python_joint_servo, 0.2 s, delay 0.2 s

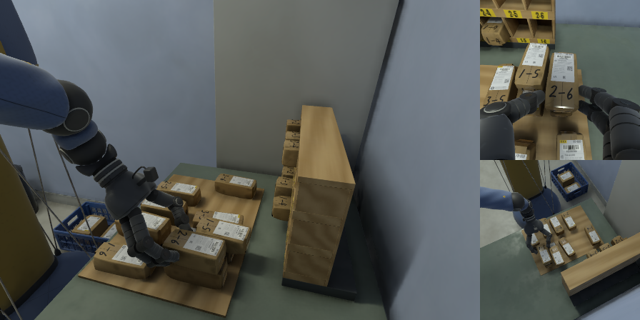R joints 86 42 -124 115 -39 -57 -118, 777 -220 95, 67 -6 -74, -9 -100 0, 57, tips 0 -38 175, 15 41 177, -15 41 177. Torso joints 851. Base. Camera 972 -593 503, -15 87 -47, 98 18 2
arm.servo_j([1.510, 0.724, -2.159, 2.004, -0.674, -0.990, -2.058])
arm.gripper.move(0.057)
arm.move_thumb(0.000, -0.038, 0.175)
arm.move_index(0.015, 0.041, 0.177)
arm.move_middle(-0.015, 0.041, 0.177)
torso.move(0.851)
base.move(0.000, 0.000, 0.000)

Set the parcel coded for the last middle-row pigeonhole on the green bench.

arm.servo_j([1.510, 0.729, -2.162, 2.006, -0.667, -0.991, -2.066])
arm.gripper.move(0.069)
arm.move_thumb(0.000, -0.047, 0.177)
arm.move_index(0.015, 0.044, 0.178)
arm.move_middle(-0.015, 0.044, 0.178)
